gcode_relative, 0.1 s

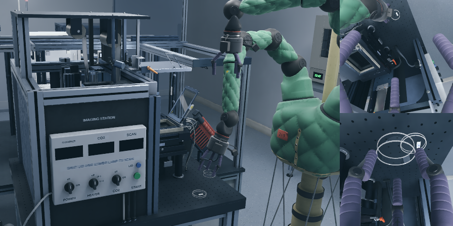R 566 -62 91, 37 -4 -93, -37 91 -19, 59. L 543 18 516, 0 0 -100, 0 100 0, 102. Camera 1390 1249 780, -42 -86 -27, -90 43 3

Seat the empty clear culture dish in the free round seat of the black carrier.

T1 G91 G1 X-9.7 Y-3.6 Z8.1 A0.0 B-0.2 C-0.7 S47.7
